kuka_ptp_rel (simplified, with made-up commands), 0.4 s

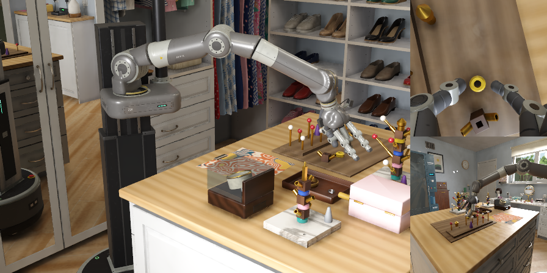R joints -49 67 10 49 -8 58 24, 493 692 56, -5 36 -93, 99 13 0, 42, tips 0 -34 176, 30 124 157, 0 32 178, -30 123 159. Torso joints 850. Base. Camera 2201 -453 823, -89 31 -34, 34 94 -2

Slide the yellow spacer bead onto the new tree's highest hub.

PTP_REL {A1 -0.06, A2 1.61, A3 0.12, A4 -0.32, A5 0.39, A6 -1.52, A7 0.17}
GRIP(42.1)
